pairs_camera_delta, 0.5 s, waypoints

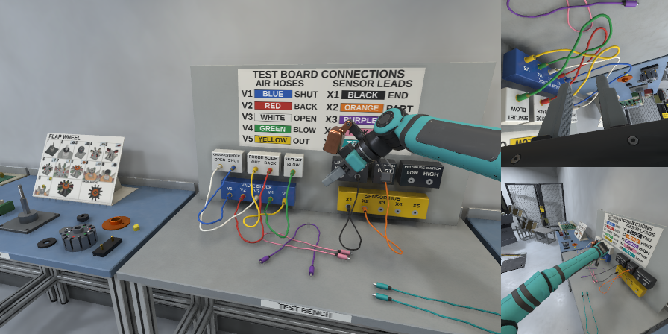R 225 36 859, -60 58 55, -47 30 -83, 27. Base. Camera 563, -1 -95 -33

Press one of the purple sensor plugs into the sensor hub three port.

position x=-116 y=+51 z=-20 rotation rx=-1.1 ry=-35.0 rz=-11.8 | base forward=+0 left=+0 turn_left=+0.0
